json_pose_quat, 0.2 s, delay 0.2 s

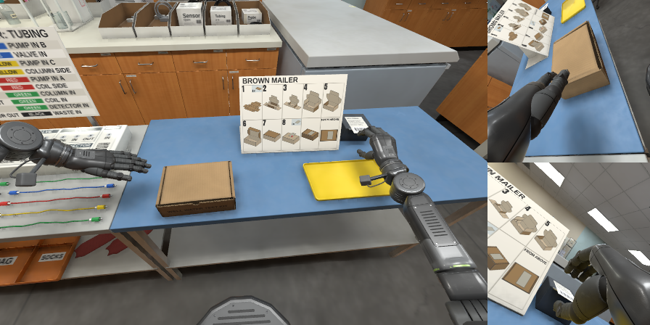R 598 -454 920, 82 0 -58, 58 0 82, 47, tips 15 16 124, 21 78 125, 4 78 125, -12 78 121, -27 80 109. L 456 365 919, 0 0 -100, -38 93 0, 30, tips 55 -104 75, 27 -143 96, 4 -153 102, -18 -145 98, -40 -123 85. Base. Head -3 46. Camera 86 -4 1398, 67 -3 -74, -5 -100 0
{"right": {"position": [0.598, -0.454, 0.920], "rotation": [0.325, 0.629, 0.626, 0.326], "gripper": 0.047, "thumb": [0.015, 0.016, 0.124], "index": [0.021, 0.078, 0.125], "middle": [0.004, 0.078, 0.125], "ring": [-0.012, 0.078, 0.121], "little": [-0.027, 0.080, 0.109]}, "left": {"position": [0.456, 0.365, 0.919], "rotation": [0.001, -0.193, 0.981, 0.000], "gripper": 0.030, "thumb": [0.055, -0.104, 0.075], "index": [0.027, -0.143, 0.096], "middle": [0.004, -0.153, 0.102], "ring": [-0.018, -0.145, 0.098], "little": [-0.040, -0.123, 0.085]}, "base": [0.000, 0.000, 0.000], "head": [-0.050, 0.801]}

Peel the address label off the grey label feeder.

{"right": {"position": [0.598, -0.454, 0.919], "thumb": [0.015, 0.015, 0.124], "middle": [0.004, 0.077, 0.125]}, "left": {"position": [0.456, 0.394, 0.918], "rotation": [0.001, -0.193, 0.981, 0.001], "thumb": [0.055, -0.103, 0.075], "ring": [-0.017, -0.145, 0.097]}, "base": [0.000, -0.026, 0.000], "head": [-0.052, 0.800]}
